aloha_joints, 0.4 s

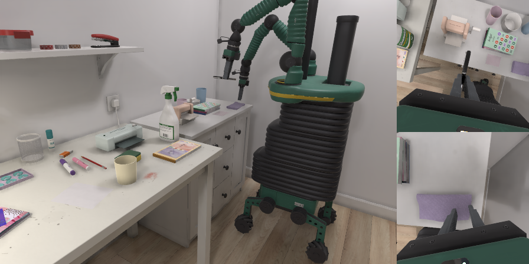R joints -9 43 -14 112 29 22 -44, 491 -205 804, 11 2 -99, 29 -96 1, 33. L joints 14 -6 -3 131 4 44 -19, 378 278 1029, 20 1 -98, 0 -100 -1, 10. Torso joints 620. Base. Camera -278 1629 1241, 49 -80 -34, -85 -53 2
[0.237, -0.113, -0.050, 2.286, 0.063, 0.775, -0.324, 0.09, -0.164, 0.747, -0.238, 1.955, 0.502, 0.387, -0.760, 0.30, 0.620, 0.000, 0.000, 0.000]

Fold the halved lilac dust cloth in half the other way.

[0.237, -0.115, -0.050, 2.285, 0.062, 0.779, -0.323, 0.00, -0.109, 0.825, -0.293, 1.781, 0.585, 0.655, -0.644, 0.34, 0.619, 0.000, 0.000, 0.000]
